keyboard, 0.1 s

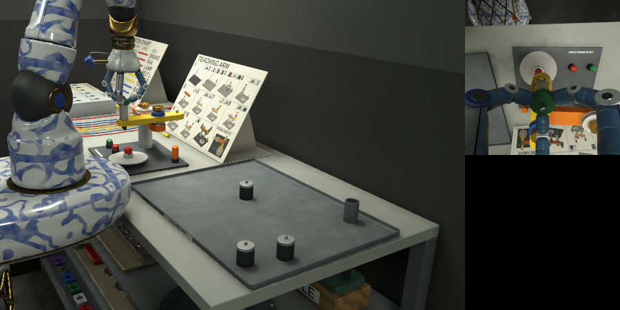R -291 311 1334, -5 100 3, -1 -3 100, 28, tips 0 -21 132, 19 11 132, -19 11 132. Base. Camera 499, 1 32 95, 100 -3 0

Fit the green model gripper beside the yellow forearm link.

> f2 s1 x15
